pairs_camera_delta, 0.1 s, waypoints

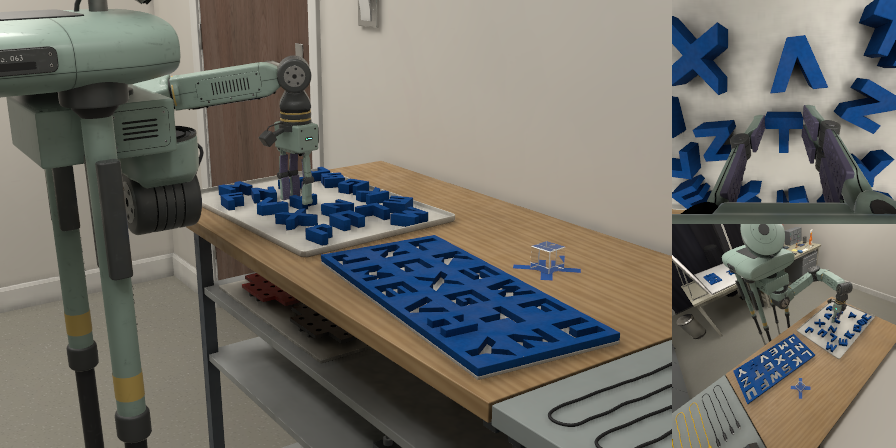R -78 -65 1809, 2 95 30, -62 -22 75, 46. Base. Camera 517, -2 -95 -30

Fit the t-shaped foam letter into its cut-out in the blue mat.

position x=+0 y=-14 z=-4 rotation rx=-0.1 ry=+0.0 rz=+0.0 grip=-1 | base forward=+0 left=+0 turn_left=+0.0
